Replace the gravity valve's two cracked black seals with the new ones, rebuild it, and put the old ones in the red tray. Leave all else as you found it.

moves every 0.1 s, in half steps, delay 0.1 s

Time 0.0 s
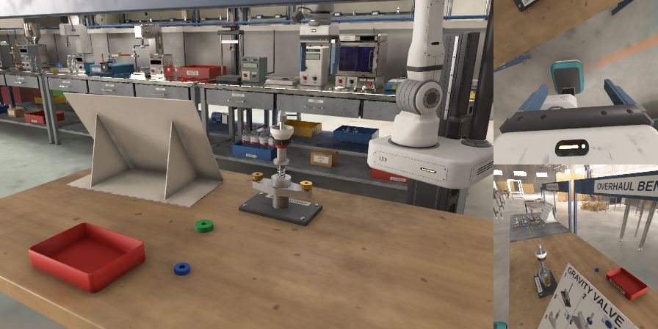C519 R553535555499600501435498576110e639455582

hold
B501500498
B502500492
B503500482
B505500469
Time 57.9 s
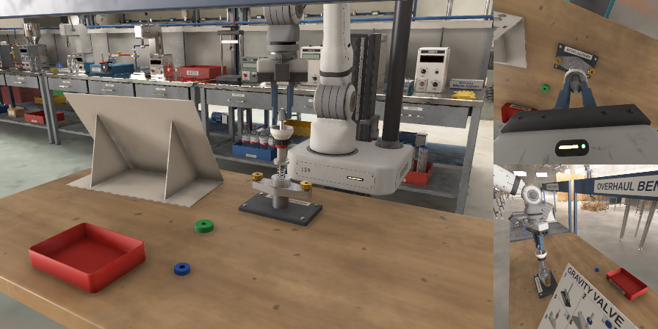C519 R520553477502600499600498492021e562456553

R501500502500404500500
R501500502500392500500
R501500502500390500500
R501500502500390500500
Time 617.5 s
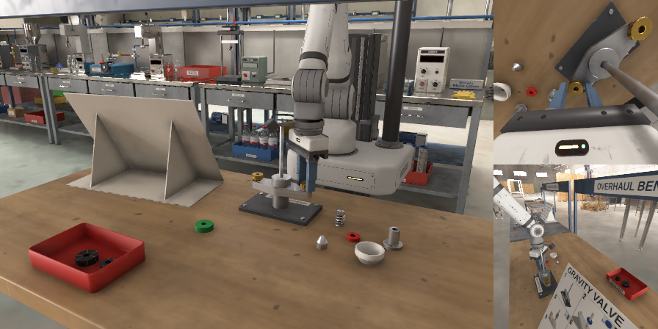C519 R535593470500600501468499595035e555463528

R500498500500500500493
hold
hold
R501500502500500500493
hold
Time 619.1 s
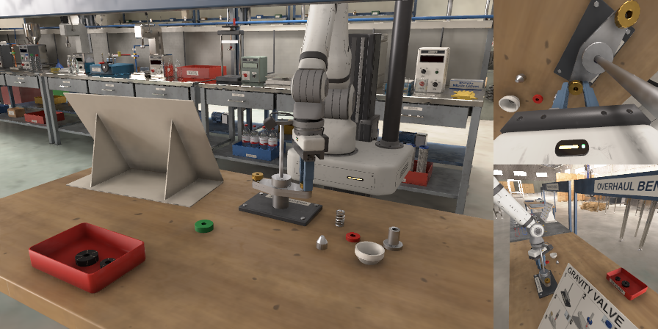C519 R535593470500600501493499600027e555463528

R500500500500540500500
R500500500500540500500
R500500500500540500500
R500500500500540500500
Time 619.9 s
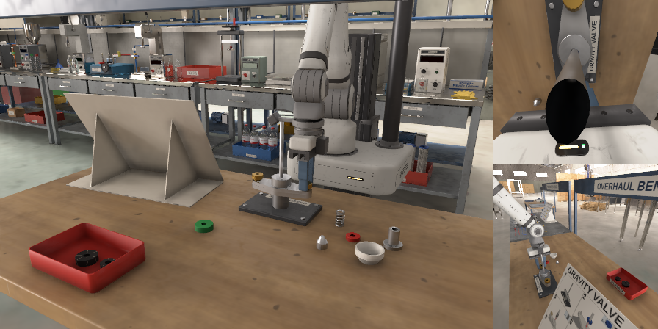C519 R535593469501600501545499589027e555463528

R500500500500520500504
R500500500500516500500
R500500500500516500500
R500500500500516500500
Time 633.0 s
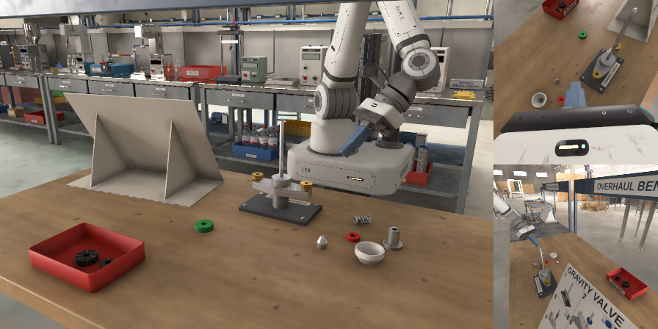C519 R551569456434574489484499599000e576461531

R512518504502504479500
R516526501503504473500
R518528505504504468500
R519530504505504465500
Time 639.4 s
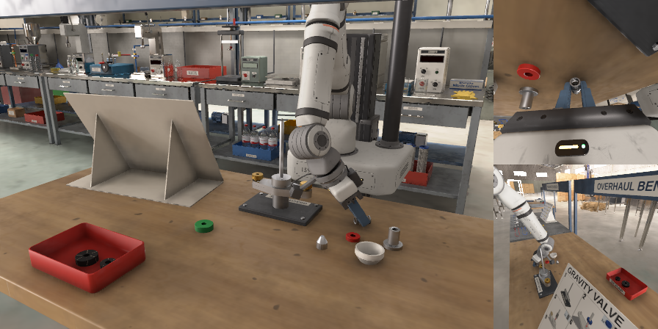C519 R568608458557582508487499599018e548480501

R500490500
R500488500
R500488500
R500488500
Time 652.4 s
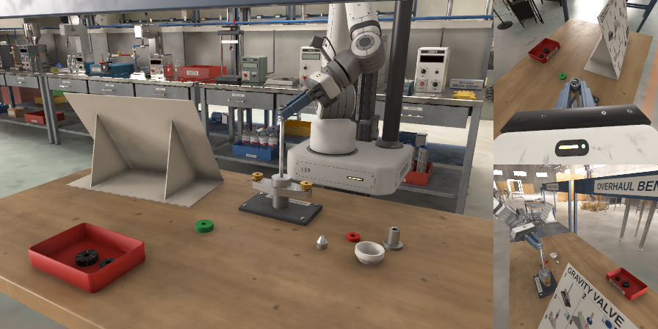C519 R519552478419558495493500600018e568456553

R500504500
R501506502
R501506502
R500506500
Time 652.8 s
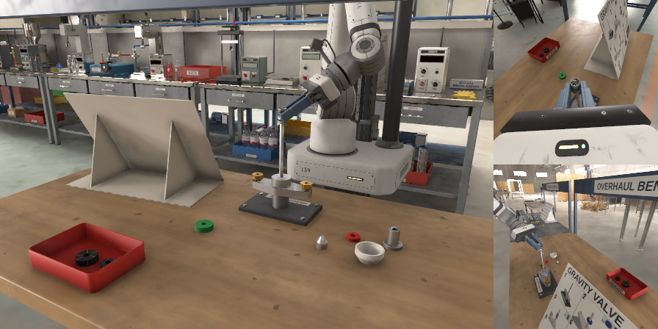C519 R519553478419558494493500600018e568456552

R500506500
R500506500
R500506500
R500506500
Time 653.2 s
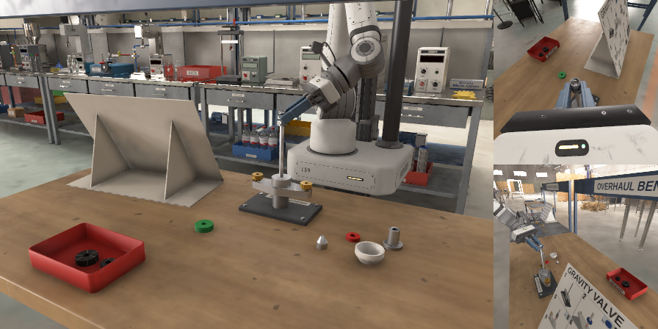C519 R519554478419558494493500600018e568456551

R500506500
R500506500
R498506501
R498506501
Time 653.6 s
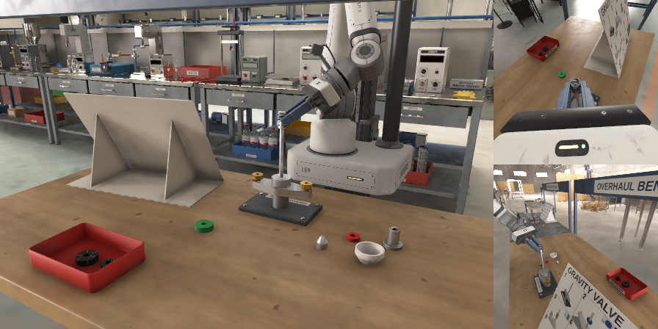C519 R519556478419558494493500600018e568456550

R500506500
R502506499
hold
R500500500
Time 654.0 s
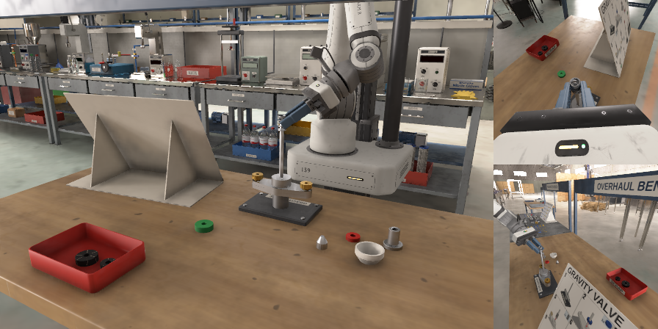C519 R519557478419558495493500600018e568456549

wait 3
R500502500
R500506500
R500510500
R500512500
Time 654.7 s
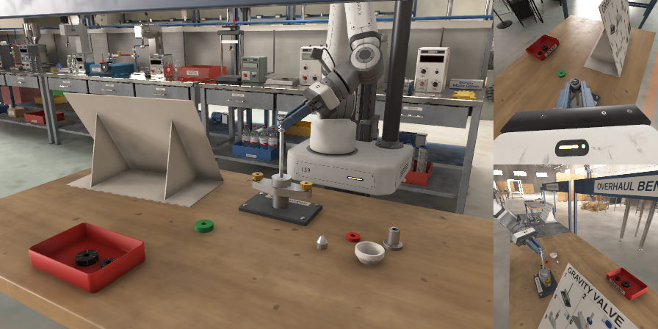C519 R519558478419558494493500600018e568457548

R500512500
R501512502
R501510502
R500510500
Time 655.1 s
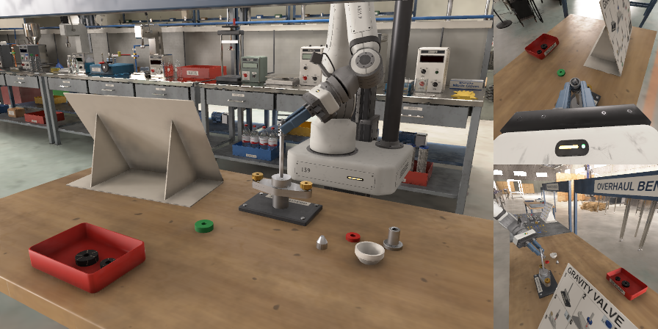C519 R519560478419558495493500600018e568457546

R500512500
R500512500
R500510500
R500510500
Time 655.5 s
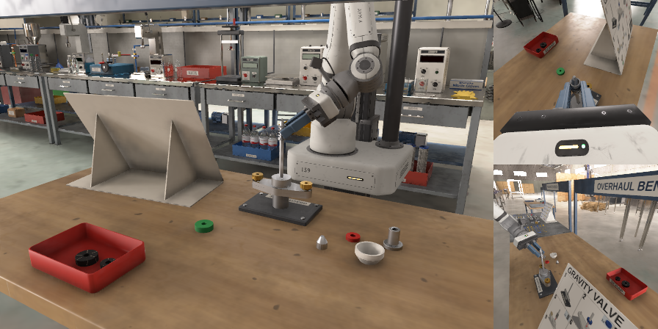C519 R519563478419558494493500600018e568457544

R500512500
R500512500
R500510500
R500510500
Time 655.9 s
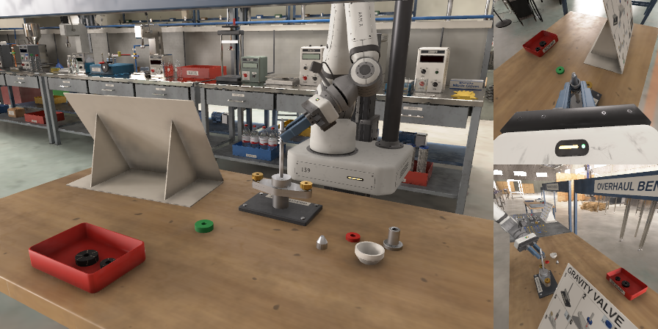C519 R519565478419558495493500600018e568458541

R500512500
R500512500
R500512500
R500512500
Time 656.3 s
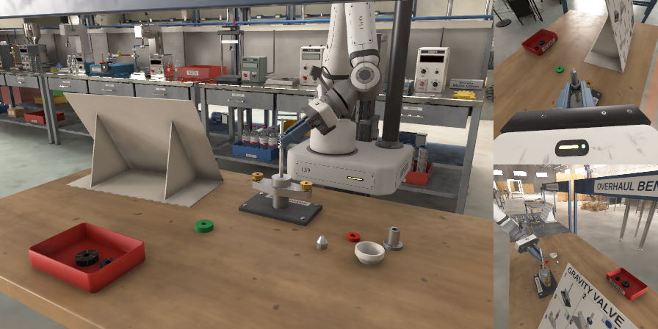C519 R519567478419558494493500600018e568458539

R500512500
R500510500
R500510500
R500510500
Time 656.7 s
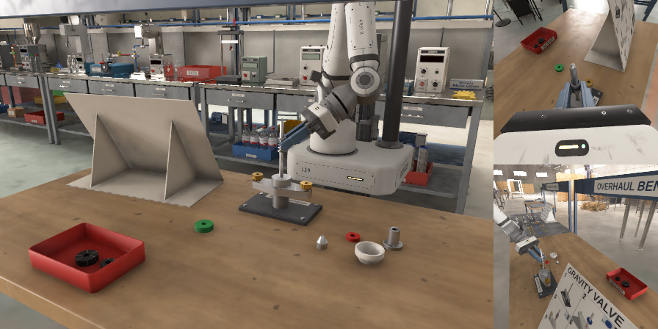C519 R519570478419558495493500600018e568459537

R500512500
R501512502
R501512502
R500510500
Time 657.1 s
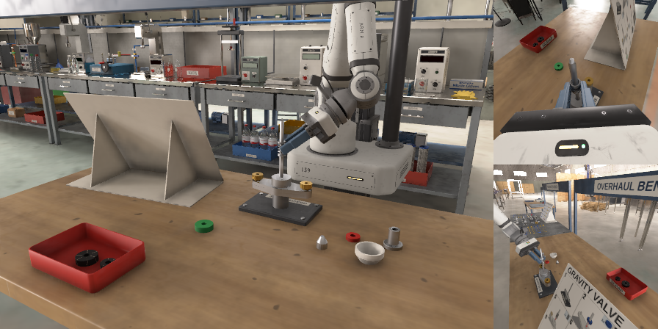C519 R519572478419558495493500600018e568460534

R498510501
R498510501
R500512500
R502512499
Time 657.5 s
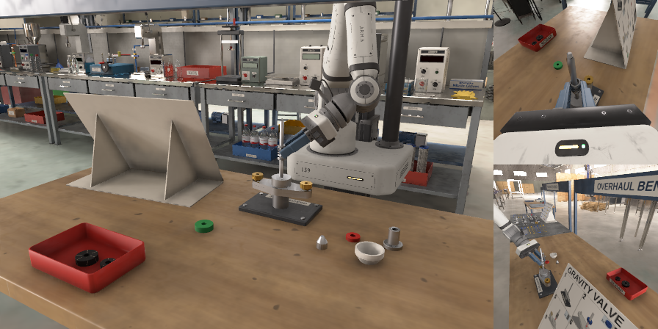C519 R519575478419558494493500600018e568461532

R500512500
R500510500
R500510500
R500510500
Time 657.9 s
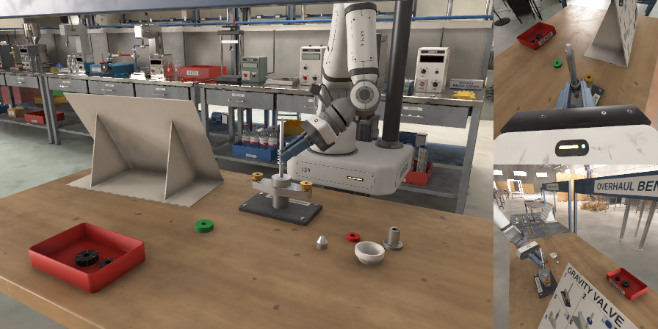C519 R519577478419558495493500600018e568462529

R500510500
R500508500
R500508500
R500508500
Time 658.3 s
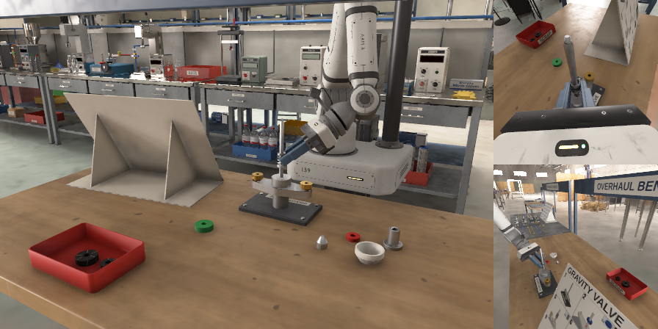C519 R519579478419558494493500600018e568462527

R500508500
R500508500
R500508500
R500508500
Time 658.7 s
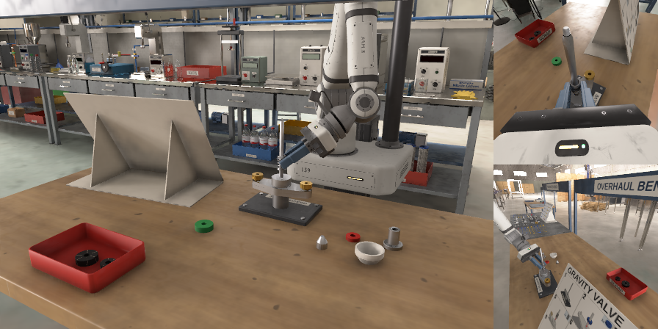C519 R519581478419558495493500600018e568463525

R500508500
R500506500
R500506500
R501506502
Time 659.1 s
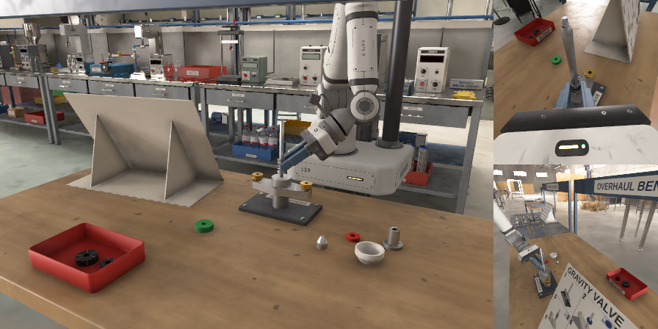C519 R519583478419558494493500600018e568464524

R501506502
R500504500
R500504500
R500504500
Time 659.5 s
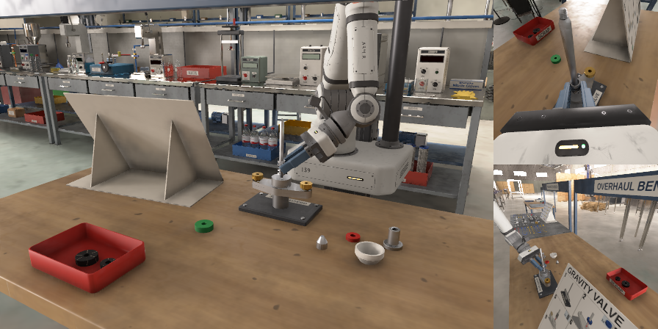C519 R519584478419558494493500600018e568465522

R500504500
R500504500
hold
R500502500
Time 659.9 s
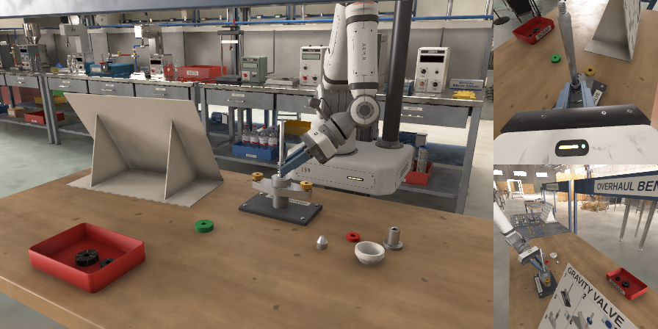C519 R519585478419558494493500600018e568465521

R500504500
hold
R500502500
R500500500
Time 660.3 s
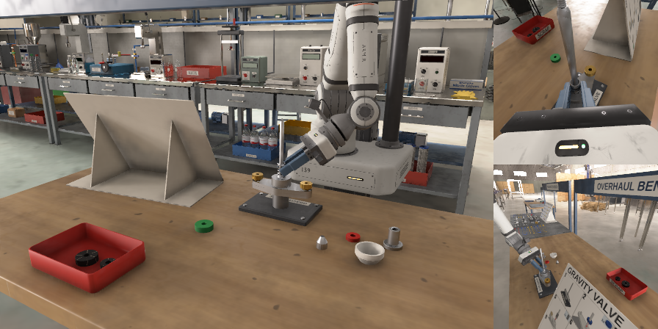C519 R519586478419558495493500600018e568465521

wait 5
R500500500500500500518
hold
hold
hold
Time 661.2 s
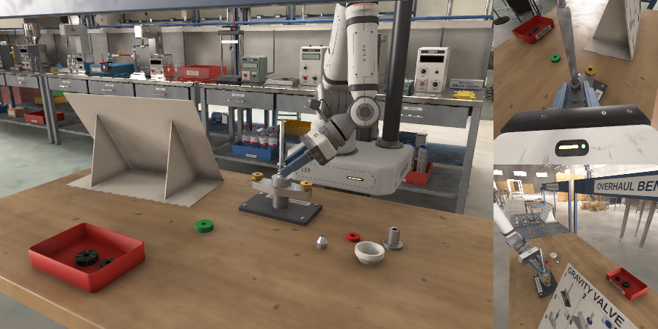C519 R519586478419558494493500600033e568465520

hold
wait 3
R504496502
R508492502
R516488501
